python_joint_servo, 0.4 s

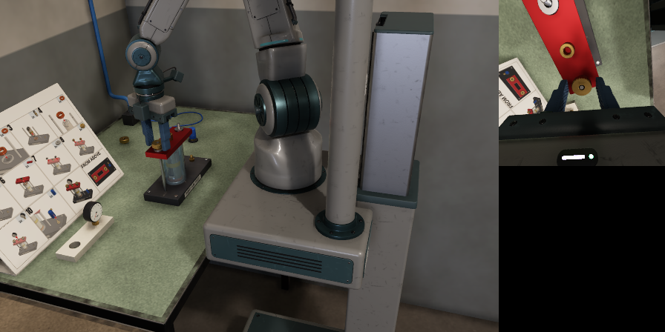R joints -127 -20 -126 136 -29 35 128, 394 -31 162, 0 0 -100, -97 26 0, 43. Torso joints 554. Base. Camera -162 836 671, 30 -81 -50, -95 -32 -5
arm.servo_j([-2.210, -0.355, -2.202, 2.376, -0.506, 0.607, 2.238])
arm.gripper.move(0.043)
torso.move(0.554)
base.move(0.000, 0.000, 0.000)

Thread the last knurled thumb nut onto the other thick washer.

arm.servo_j([-2.095, -0.304, -2.098, 2.330, -0.408, 0.692, 2.101])
